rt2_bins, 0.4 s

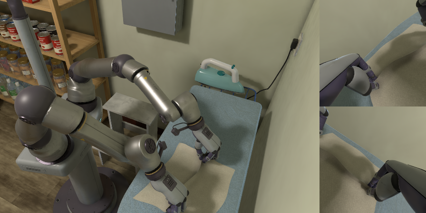R 567 -356 898, 0 -2 -100, 89 -45 1, 0, tips 17 40 137, 23 56 138, 5 55 137, -12 53 134. L 667 -157 896, 2 2 -100, -89 46 -1, 0, tips 18 -38 137, 23 -53 137, 5 -54 137, -12 -53 134. Camera 564 -734 1670, -10 74 -67, 99 15 2

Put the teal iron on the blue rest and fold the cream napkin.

0 114 135 167 132 131 128 255 128 128 128 128 128 127 128 127 128 128 128 128 113 135 166 128 131 128 255 128 127 127 128 128 128 128 129 127 128 128 128
